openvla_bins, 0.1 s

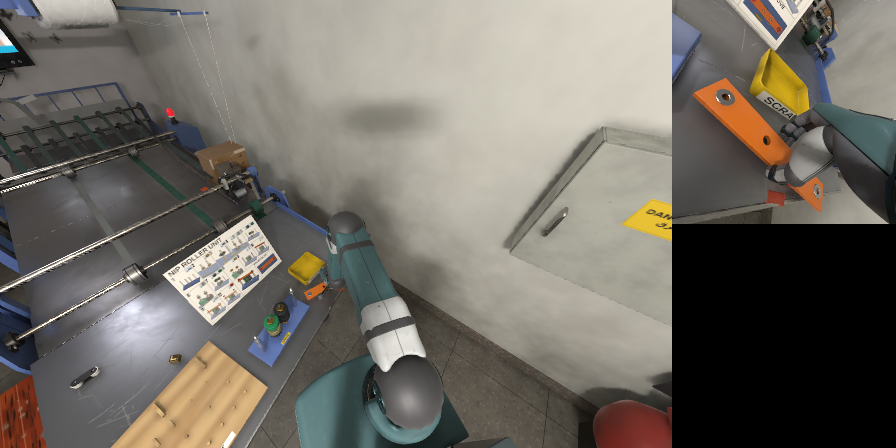R -35 290 1094, 15 65 75, -50 -60 62, 38, tips 14 19 124, 23 72 125, 6 72 125. Base. Camera 993, 0 -72 -69

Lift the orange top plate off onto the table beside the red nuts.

128 128 128 128 128 128 62 127 120 130 129 132 129 128 132 129 128 128 128
